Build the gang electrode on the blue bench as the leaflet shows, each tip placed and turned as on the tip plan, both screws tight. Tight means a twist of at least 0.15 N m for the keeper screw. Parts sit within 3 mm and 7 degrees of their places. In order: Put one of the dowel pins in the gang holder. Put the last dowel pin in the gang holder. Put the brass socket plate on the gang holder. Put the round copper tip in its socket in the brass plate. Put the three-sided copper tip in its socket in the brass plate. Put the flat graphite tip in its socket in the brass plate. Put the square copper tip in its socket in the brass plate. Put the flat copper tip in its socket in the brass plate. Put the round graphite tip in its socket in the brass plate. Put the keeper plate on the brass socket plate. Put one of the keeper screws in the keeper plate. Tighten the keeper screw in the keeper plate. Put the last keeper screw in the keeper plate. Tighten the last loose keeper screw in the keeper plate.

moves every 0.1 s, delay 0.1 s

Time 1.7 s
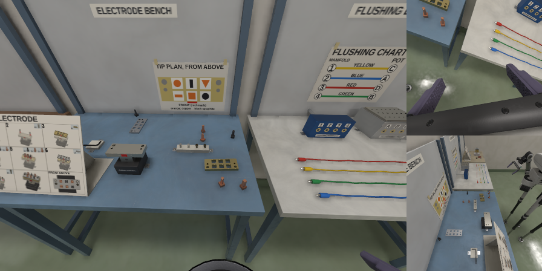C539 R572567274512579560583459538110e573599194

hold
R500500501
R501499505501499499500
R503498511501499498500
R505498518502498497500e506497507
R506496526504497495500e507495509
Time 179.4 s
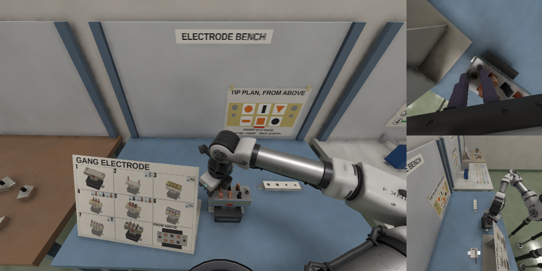C539 R506624326491599508568500573026e587562272

hold
hold
hold
R500491500
R500481500500500500504
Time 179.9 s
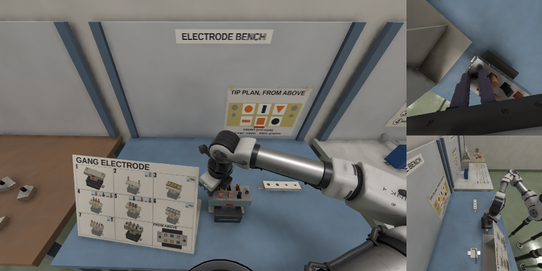C539 R506624326491599508568500573017e587562272

R502470500500502500500
R505465500500506501514
R509469501501511501500
R513477501502515502517
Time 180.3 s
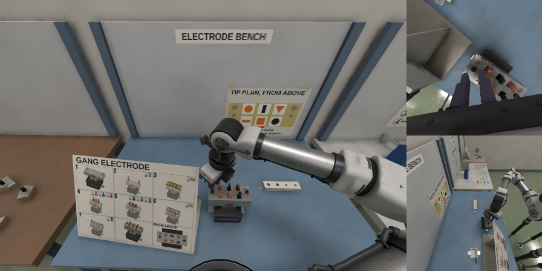C539 R507611326491599509572500569030e587555268

R515481501502517502500
R515481502502518501510
R515481502502517501500
R514482501502517501507
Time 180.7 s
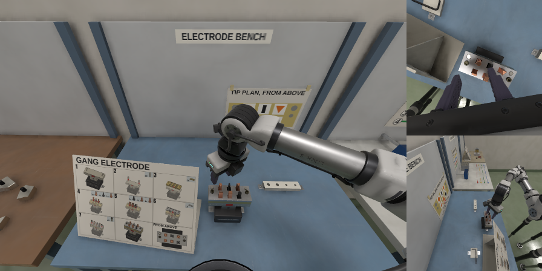C539 R513602327492599515587500549051e587551259

R514485501502515501500
R512487501502513501500
R510491501501509501500
R509495501501505500500
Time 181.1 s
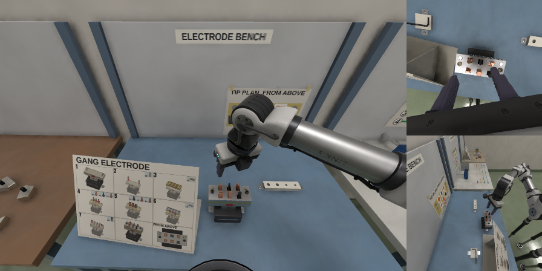C539 R518597327494598518595500532058e587549254

hold
R502500500500501500505
R500500500
hold
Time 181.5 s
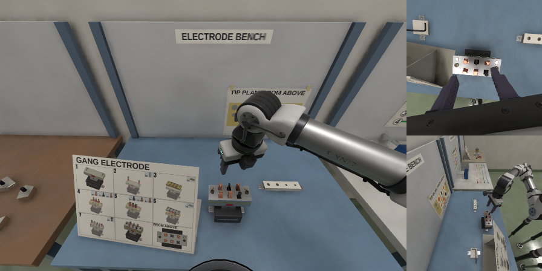C539 R520595327494598520596500527058e587549251

hold
R500500500500500500497
hold
hold
hold
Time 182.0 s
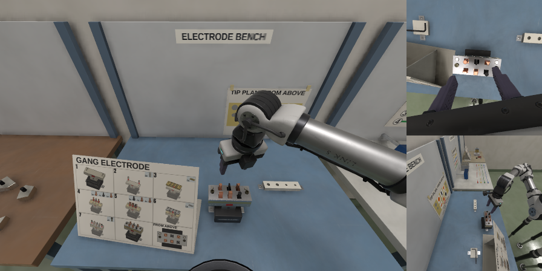C539 R520595327494598519596500527063e587549251

hold
hold
hold
hold
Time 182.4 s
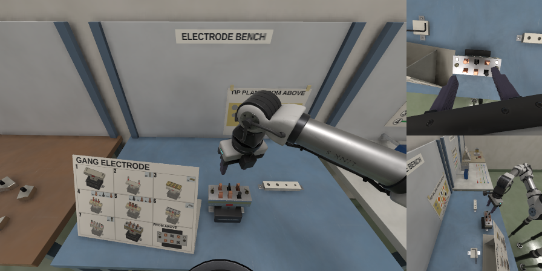C539 R520595327494598519596500527060e587549251

hold
hold
hold
hold
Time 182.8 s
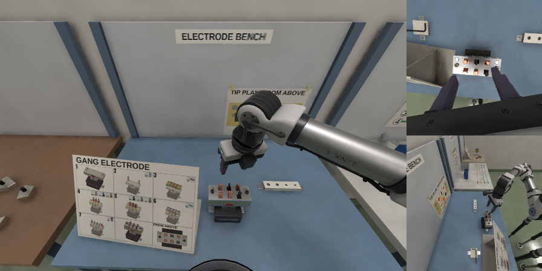C539 R520595327494598519596500527060e587549251

done
